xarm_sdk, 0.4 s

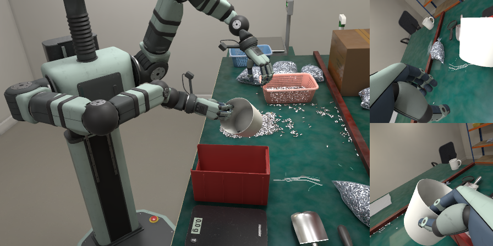R 355 339 992, 8 94 -32, 99 -10 -6, 0, tips 13 32 105, 17 42 106, 3 41 105, -10 42 103. L 330 488 1035, 0 0 -100, -100 -8 0, 36, tips 13 -15 104, 18 -64 106, 4 -63 105, -10 -64 102. Camera 1104 -302 1487, -74 46 -48, 56 82 -8
right.set_servo_cartesian([355.3, 339.0, 992.3, -169.9, -70.9, 74.8])
right.set_gripper_position(0)
right.move_thumb(12.9, 31.7, 104.6)
right.move_index(17.2, 42.2, 105.5)
right.move_middle(3.0, 40.9, 104.9)
right.move_ring(-10.4, 42.0, 102.6)
left.set_servo_cartesian([329.6, 488.4, 1034.9, -179.9, -0.2, -85.2])
left.set_gripper_position(377)
left.move_thumb(12.7, -15.2, 104.4)
left.move_index(17.8, -63.7, 105.6)
left.move_middle(3.7, -63.3, 105.1)
left.move_ring(-10.1, -64.4, 101.8)

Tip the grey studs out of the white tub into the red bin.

right.set_servo_cartesian([373.1, 334.1, 994.2, -124.1, -72.5, 26.5])
right.move_thumb(13.3, 53.7, 95.2)
right.move_index(15.8, 25.5, 97.5)
right.move_middle(3.4, 37.7, 103.4)
right.move_ring(-9.9, 39.7, 101.7)
left.set_servo_cartesian([329.5, 488.3, 1035.0, -179.9, -0.2, -85.2])
left.set_gripper_position(383)
left.move_thumb(12.5, -15.0, 104.4)
left.move_index(17.8, -63.5, 105.6)
